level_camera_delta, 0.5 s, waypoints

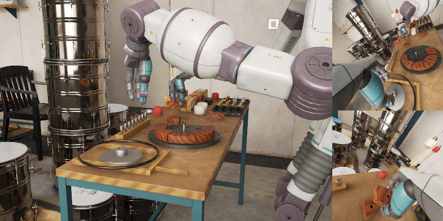R 58 293 1497, -1 100 -1, -36 0 93, 46, tips 21 26 153, 30 91 154, 6 92 154. L -80 174 972, 0 100 0, 33 0 -94, 50, tips 21 -23 153, 29 -93 154, 6 -93 154. Camera 390, 0 22 98, 100 -1 0

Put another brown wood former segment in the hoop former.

R533506364500561499485t502522496i499485497m500493498 L500501500500500500501t500500500i500501500m500500500
